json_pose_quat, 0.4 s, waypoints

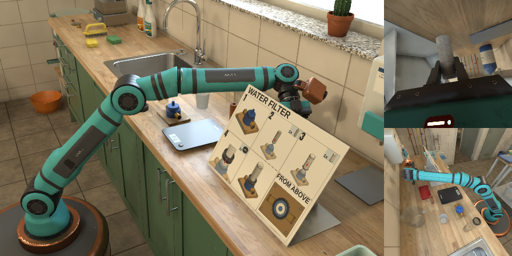R 798 -639 106, -33 -75 -57, 91 -41 0, 31. Base. Camera -83 -1381 771, 46 73 -50, 85 -53 0
{"arm": {"position": [0.798, -0.639, 0.106], "rotation": [0.251, 0.743, 0.484, -0.388], "gripper": 0.031}, "base": [0.000, 0.000, 0.000]}

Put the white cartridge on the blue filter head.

{"arm": {"position": [0.794, -0.494, 0.163], "rotation": [0.292, 0.687, 0.561, -0.358], "gripper": 0.000}}
